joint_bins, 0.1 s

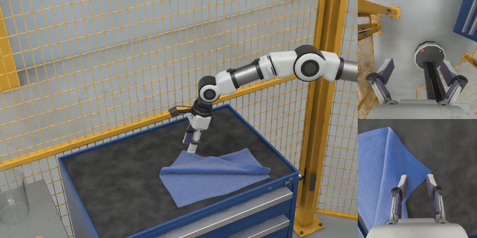R joints 112 30 39 -6 -51 -16, 734 -578 1017, 32 -6 -95, -18 -98 0, 41. L joints 150 0 95 0 -54 0, 564 247 1147, 0 0 -100, 0 -100 0, 96. Torso joints 703. Camera 1354 716 2148, -34 -74 -58, -90 44 -4

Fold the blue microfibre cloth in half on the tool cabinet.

125 128 126 132 132 124 108 128 128 128 128 128 128 255 128
